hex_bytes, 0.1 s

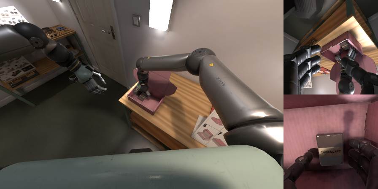R 9 644 461, 0 100 0, -81 0 59, 70, tips 0 -45 145, 23 43 147, 0 43 147, -23 43 147. L -224 410 352, 50 86 -4, -8 9 99, 39, tips 0 30 145, 23 -28 147, 0 -28 146, -23 -28 146. Base. Head -4 54. Camera 1501, 0 81 59, 100 0 0

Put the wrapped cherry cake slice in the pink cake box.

7FB7F17048008008006FA800800800800800800800800800800800800800800800800800800AF7800800800800800800800800800800800800800800800800800
